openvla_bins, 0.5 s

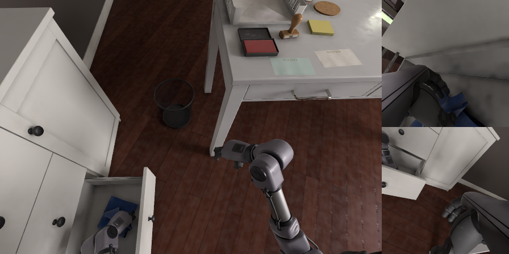R 142 137 672, 0 47 88, -87 -44 24, 60, tips 15 9 125, 24 84 125, 5 84 125, -11 40 66, -27 37 60. L -321 483 855, -19 48 85, -61 63 -49, 38, tips 15 -21 124, 23 -74 125, 5 -74 125, -11 -40 66, -27 -38 60. Base. Head -20 62. Camera 1145, 0 -47 -88

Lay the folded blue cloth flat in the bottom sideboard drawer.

128 128 128 128 128 128 160 128 128 128 128 128 128 128 128 128 128 128 128 128 128 128 115 111 120 122 107 63 107 128 128 128 128 128 128 128 128 128 128 128 128 128 128 128 128 128 128 128 128
